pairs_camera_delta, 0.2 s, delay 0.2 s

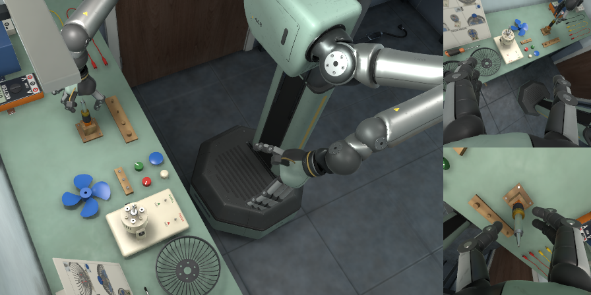R -434 -136 1547, -10 51 85, -99 -14 -4, 52, tips 0 -35 145, 23 34 146, 0 35 146, -23 102 129. L 89 68 1196, -74 20 64, 5 -93 35, 126, tips 0 76 145, 23 -74 147, 0 -74 147, -23 -74 147. Base. Camera 2250, 11 -51 -86

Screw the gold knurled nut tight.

R: position x=+14 y=-42 z=-63 rotation rx=+2.3 ry=-13.2 rz=-20.0 grip=+11 thumb thumb_x=+0 thumb_y=-7 thumb_z=+0 index index_x=+0 index_y=+6 index_z=+0 middle middle_x=+0 middle_y=+6 middle_z=+0 ring ring_x=+0 ring_y=+0 ring_z=+0 | L: position x=+0 y=+0 z=+2 | base forward=+0 left=+0 turn_left=+0.0
